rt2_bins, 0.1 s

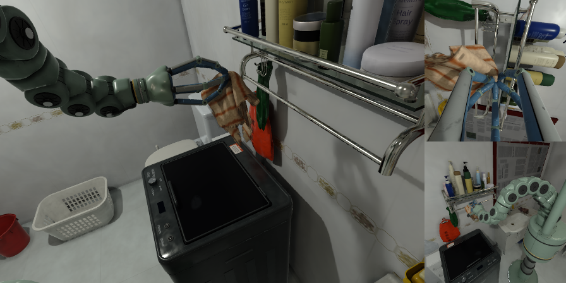R 525 402 1385, 99 -10 -10, -1 -73 68, 0, tips 0 -9 188, 13 -4 190, 4 5 187, -2 3 186, -5 -2 187. Camera 324 -132 1612, 19 78 -59, 92 -36 -17

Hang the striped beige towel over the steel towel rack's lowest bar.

0 131 128 130 131 123 127 198 128 128 128 128 128 128 128 128 128 128 128 128 128 128 128
